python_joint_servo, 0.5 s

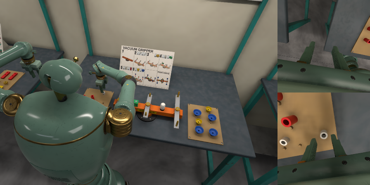R joints 87 0 -94 61 -126 99 123, 529 25 62, -1 0 -100, 100 -2 -1, 37. L joints 128 79 -109 115 142 -121 76, 391 403 242, 0 0 -100, -1 -100 0, 45. Torso joints 338. Base. Camera -360 -377 1019, 69 10 -72, 17 -99 3
right.servo_j([1.525, 0.002, -1.640, 1.069, -2.207, 1.723, 2.144])
right.gripper.move(0.037)
left.servo_j([2.240, 1.383, -1.905, 2.002, 2.476, -2.120, 1.332])
left.gripper.move(0.045)
torso.move(0.338)
base.move(0.000, 0.000, 0.000)

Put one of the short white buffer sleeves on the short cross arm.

right.servo_j([1.484, -0.008, -1.646, 1.039, -2.222, 1.681, 2.147])
left.servo_j([2.239, 1.383, -1.905, 2.001, 2.476, -2.120, 1.331])
